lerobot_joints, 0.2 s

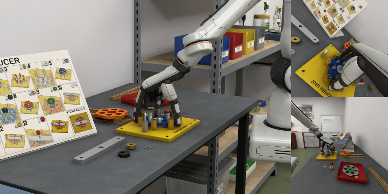R joints -24 -5 138 -59 27 67, 500 144 35, 0 -2 -100, 99 -10 0, 87, tips 21 -7 177, 21 140 178, 9 63 99, -14 57 88, -31 57 79. Torso joints 450. Base. Camera 159 1693 501, 23 -94 -24, -97 -24 0
{"j1.pos": -24.4, "j2.pos": -5.1, "j3.pos": 137.6, "j4.pos": -59.0, "j5.pos": 27.0, "j6.pos": 67.5, "grip.pos": 64, "thumb_x.pos": 21.3, "thumb_y.pos": -7.3, "thumb_z.pos": 176.6, "index_x.pos": 21.2, "index_y.pos": 139.6, "index_z.pos": 178.2, "middle_x.pos": 9.1, "middle_y.pos": 62.7, "middle_z.pos": 99.4, "ring_x.pos": -14.2, "ring_y.pos": 57.4, "ring_z.pos": 87.8, "little_x.pos": -30.9, "little_y.pos": 57.1, "little_z.pos": 79.3, "t1.pos": 449.7, "forward.pos": 0.0, "left.pos": 0.0, "turn_left.pos": 0.0}

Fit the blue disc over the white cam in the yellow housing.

{"j1.pos": -24.4, "j2.pos": -5.1, "j3.pos": 137.6, "j4.pos": -59.0, "j5.pos": 27.0, "j6.pos": 67.5, "grip.pos": 63, "thumb_x.pos": 20.9, "thumb_y.pos": -6.1, "thumb_z.pos": 176.6, "index_x.pos": 21.7, "index_y.pos": 138.8, "index_z.pos": 178.0, "middle_x.pos": 9.1, "middle_y.pos": 62.7, "middle_z.pos": 102.3, "ring_x.pos": -14.2, "ring_y.pos": 57.4, "ring_z.pos": 90.8, "little_x.pos": -30.9, "little_y.pos": 57.1, "little_z.pos": 81.3, "t1.pos": 449.6, "forward.pos": -0.1, "left.pos": 0.1, "turn_left.pos": 0.0}
